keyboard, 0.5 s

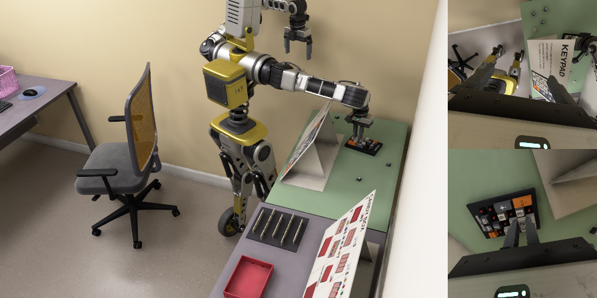R 491 1152 1493, 0 100 0, -77 0 64, 15. L 236 775 1642, 0 100 0, 67 0 -75, 110. Base. Camera 1197, -8 61 79, 99 12 0

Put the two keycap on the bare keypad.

R> a1 z15
